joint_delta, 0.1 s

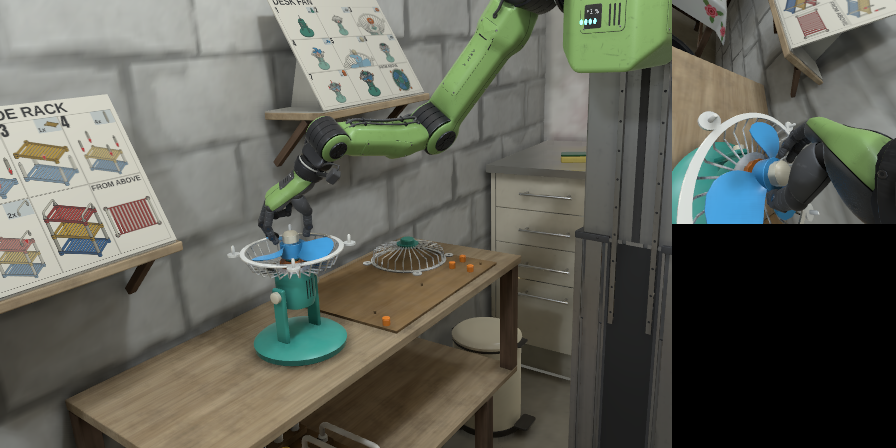R joints 11 33 88 -81 30, 478 -473 255, -25 -22 -94, 79 -62 -7, 48, tips 15 15 124, 24 78 126, 7 78 125, -10 40 66. Torso joints 942. Base. Camera 1194 503 613, -63 -73 -27, -74 67 -7

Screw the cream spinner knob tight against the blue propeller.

R501500498501499481t500512500i500487500m500488500r500500500 B500500500
